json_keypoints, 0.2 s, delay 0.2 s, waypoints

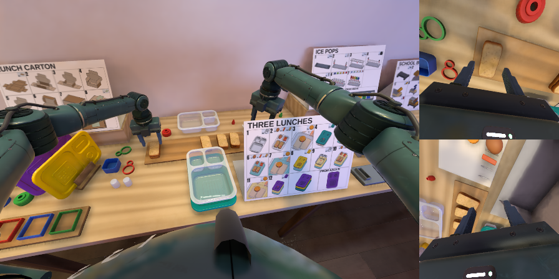R 635 -151 177, 0 0 -100, -67 -75 0, 62. L 578 316 72, 0 0 -100, 30 -95 0, 62. Base. Head 6 45. Camera 110 8 579, 71 7 -70, 10 -100 0
{"right": {"points": [635.3, -150.5, 296.7, 662.8, -120.0, 176.7, 607.8, -181.5, 176.8]}, "left": {"points": [578.6, 316.0, 192.3, 590.6, 277.1, 72.2, 565.9, 355.5, 72.5]}, "base": [0.0, 0.0, 0.000], "head": [0.099, 0.778]}

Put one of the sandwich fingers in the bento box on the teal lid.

{"right": {"points": [635.5, -150.1, 296.7, 662.9, -119.7, 176.7, 608.0, -181.1, 176.8]}, "left": {"points": [579.3, 315.2, 162.1, 591.4, 276.9, 42.0, 566.3, 354.1, 42.3]}, "base": [-0.1, 0.0, 0.001]}
